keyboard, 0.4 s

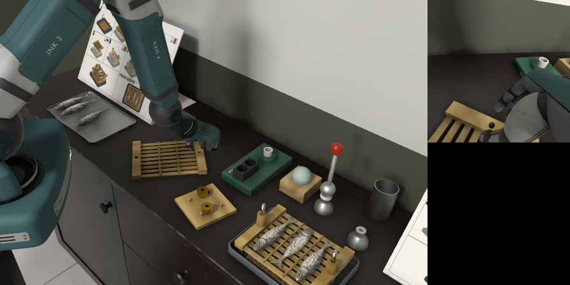R -31 712 934, -18 89 43, 98 14 12, 21, tips 15 22 125, 15 72 126, 6 44 74. Base. Camera 1597, 0 60 80, 100 -1 0

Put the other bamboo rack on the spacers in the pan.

> a1 f14 w1 k1 q1
